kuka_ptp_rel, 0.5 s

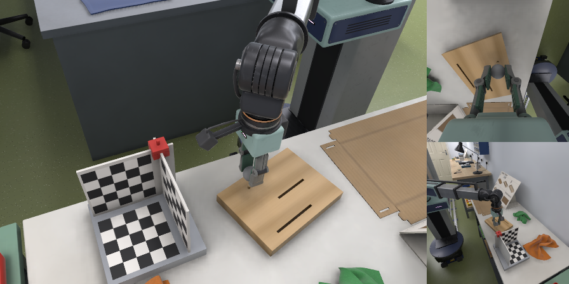R joints -47 92 127 144 0 -92 -132, 545 537 76, 0 0 -100, 0 -100 0, 27. Torso joints 583. Camera 799 894 615, -30 -61 -73, -91 41 3

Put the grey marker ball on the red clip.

PTP_REL {A1 5.02, A2 5.84, A3 21.1, A4 20.6, A5 -0.02, A6 -5.84, A7 -5.03}
GRIP(0.0)
